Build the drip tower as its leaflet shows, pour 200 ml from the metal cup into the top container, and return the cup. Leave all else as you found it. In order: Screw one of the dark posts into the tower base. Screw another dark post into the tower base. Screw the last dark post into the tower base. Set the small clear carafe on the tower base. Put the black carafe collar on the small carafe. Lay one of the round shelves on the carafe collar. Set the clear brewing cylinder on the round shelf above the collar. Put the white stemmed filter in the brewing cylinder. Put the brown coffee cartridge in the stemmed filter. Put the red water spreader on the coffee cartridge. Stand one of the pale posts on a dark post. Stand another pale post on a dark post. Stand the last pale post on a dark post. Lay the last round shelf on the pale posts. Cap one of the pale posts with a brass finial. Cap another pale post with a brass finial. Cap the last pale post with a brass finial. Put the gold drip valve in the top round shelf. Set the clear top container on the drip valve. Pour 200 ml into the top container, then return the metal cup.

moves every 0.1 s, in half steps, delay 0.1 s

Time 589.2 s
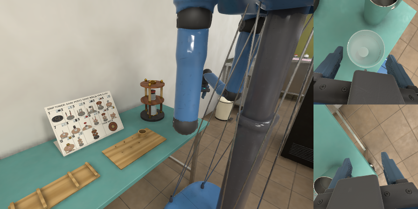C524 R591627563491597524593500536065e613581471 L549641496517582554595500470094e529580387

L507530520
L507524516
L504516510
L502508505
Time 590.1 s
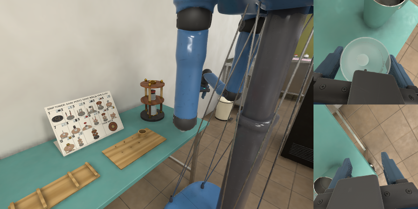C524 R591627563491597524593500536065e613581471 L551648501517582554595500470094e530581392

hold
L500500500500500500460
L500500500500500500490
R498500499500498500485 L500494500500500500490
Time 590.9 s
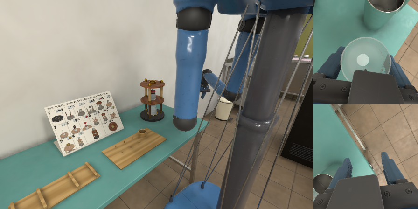C524 R589627561488597523589500546055e614581469 L550641501516582555596500472087e529581390

R487502473501466503500 L493396506498486499500
R485502472502464501500 L491392507499486502500
R483504467502464501500 L489390511499486502500
R482504465501464503500 L485390515498486499500
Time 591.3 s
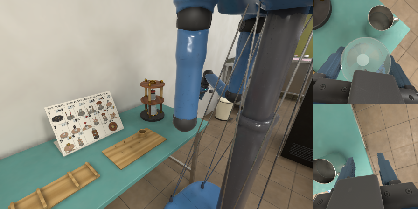C524 R587628555482596521574500567050e615581465 L549617502510583555598500482087e530581392

R481504462501464503500 L479390519498488499500
R479502461501464503500 L475392524499488502500
R478502459501464503500 L467398532499488502500
R480504459501464503500 L457404541498488499500
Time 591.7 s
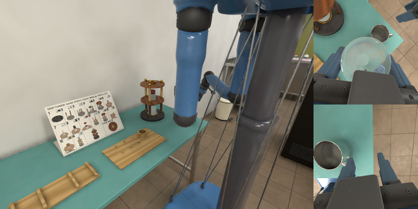C524 R582628547475595516553500585050e616581459 L544594506505583555600500492087e532581405

R484502465501464503500 L444420552498488499500
R490498472501464503500 L435436564500488500500
R490494472501464503500 L427454572500488500500
R491494470501466503500 L423466576500488500500
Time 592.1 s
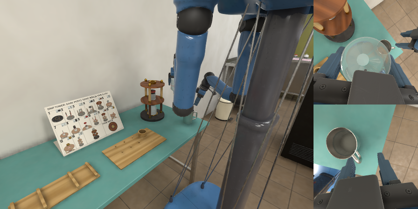C524 R579628539469595509527500596050e617581457 L531578518500584555600499501087e530576425

R490502472499466502500 L423464576502488501500
R492512477499466502500 L428456574502486501500
R495516485499470502500 L433454574502486501500
R499516493499476502500 L434456576501486503500
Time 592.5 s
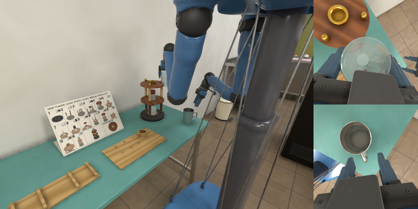C524 R577630533467594501501500600050e617581456 L514569535495584555599499510087e524568443

R499512497499482502500 L431472578504484502500
R501510498499488502500 L431490578504486502500
R501504498500494500500 L438504565504488502500
L450510553504488502500
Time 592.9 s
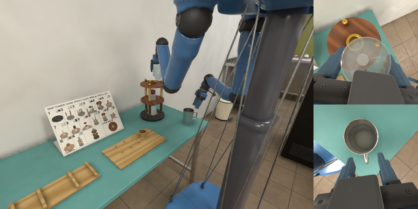C524 R577632533466594496489500599050e616581458 L499565552489583555598500520087e518559455

L463516537502490501500
L478516521502492501500
L492510510
L498502504
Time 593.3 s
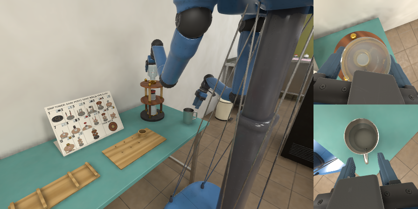C524 R577632533466594496489500599050e616581458 L492568559485582555596500527087e517557457

R500500500
hold
L501502498
L501508498
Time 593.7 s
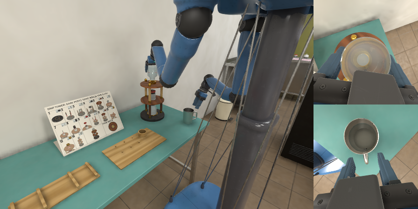C524 R577632533466594496489500599050e616581458 L492568559484582555596500527087e517557457

L501514498498500499500
L501514498
L500512500
L500510500
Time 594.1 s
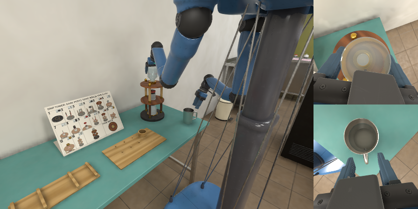C524 R577632533466594496489500599050e616581458 L492571559485583554596500527087e517557457

L500508500
L501506498
hold
hold
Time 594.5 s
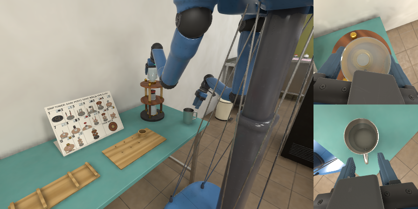C524 R577632533466594496489500599050e616581458 L492573559485583554596500527087e517558456

hold
R501514498
R500532496 L500498500
R500548496
R500558496
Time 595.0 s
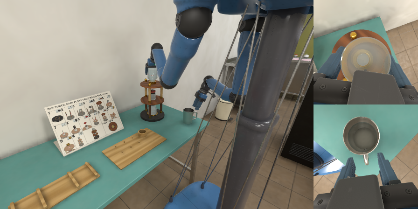C524 R577637532466594496489500599050e617581457 L492573559485583554596500527087e517558456

R501558498
R501554498
R500544500
R500536500 L500500500
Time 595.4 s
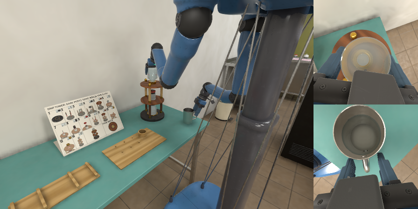C524 R577650532466594496489501599050e616581458 L492573559485583554596500527087e517558456

R500528500 L500508500
R501520498 L501514498
R501510498
hold
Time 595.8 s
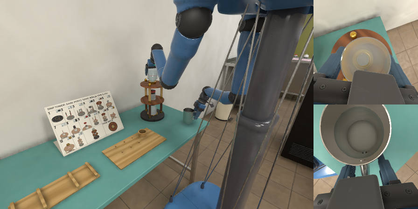C524 R577655532466594496489500599050e616581459 L492574559485582555596500527087e517558456

hold
R500500500500500500460 L500504500500500500514
R500500500500500500460
R500500500500500500460 L500504500
hold
